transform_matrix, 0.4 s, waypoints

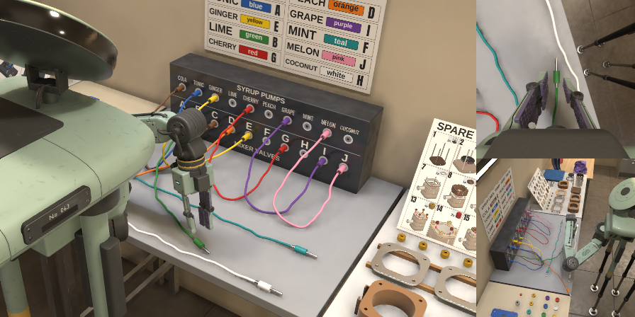R 469 -87 68, -8 -20 -98, -93 35 0, 28. Base. Camera -423 -712 923, 73 43 -52, 53 -85 4
matrix: -0.347 -0.935 -0.077 0.469 -0.913 0.355 -0.199 -0.087 0.213 0.001 -0.977 0.068; gripper: 0.028
base: 0.000 0.000 0.000

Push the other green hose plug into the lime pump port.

matrix: -0.358 -0.930 -0.081 0.470 -0.908 0.367 -0.200 -0.077 0.215 0.002 -0.977 0.022
